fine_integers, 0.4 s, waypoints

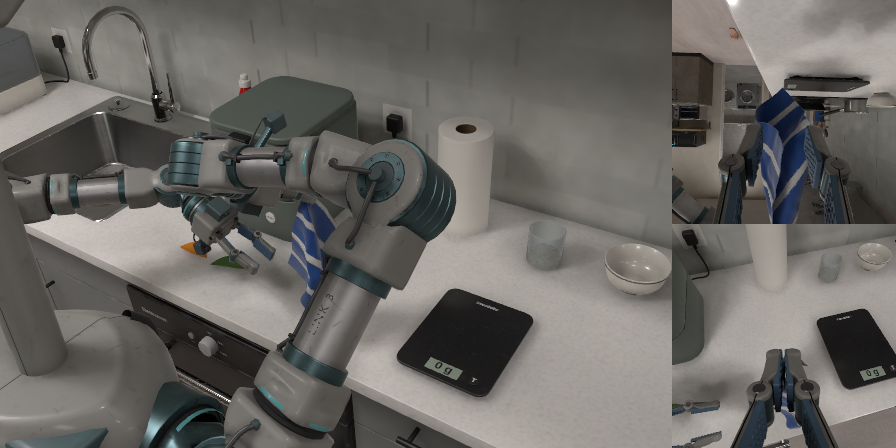R 462 -2 312, 79 -19 -58, -23 -97 0, 2. L 467 130 129, 0 -90 -44, 100 -1 1, 36. Base. Camera -233 -583 888, 65 49 -58, 56 -82 -7
46244,-212,31238,26857,-3120,13826,157,46744,13024,12890,15477,15295,-9542,3580,0,0,0

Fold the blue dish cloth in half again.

46232,-237,31257,26864,-3101,13827,29,46794,9913,14905,15604,15469,-9417,3580,0,-2,1
